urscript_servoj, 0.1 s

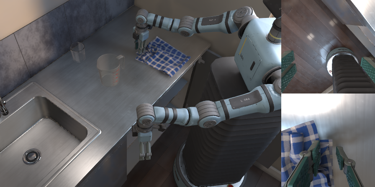R joints 50 30 43 17 -95 -58, 481 -459 943, 3 -3 -100, 60 -80 4, 33. L joints 63 0 42 0 -106 0, 552 212 1014, 0 0 -100, 0 -100 0, 120. Torso joints 443. Camera 675 782 2090, -11 -61 -78, -99 13 4
servoj([0.8791, 0.5159, 0.7534, 0.3039, -1.6566, -1.0172]) # right
rq_move(186) # right
servoj([1.1081, -0.0002, 0.7393, -0.0007, -1.8476, -0.0010]) # left
rq_move(0) # left
set_torso([0.443])

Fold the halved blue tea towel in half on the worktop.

servoj([0.9635, 0.5490, 0.7224, 0.2911, -1.7738, -1.0309]) # right
servoj([1.1062, -0.0006, 0.7443, -0.0010, -1.8505, -0.0008]) # left
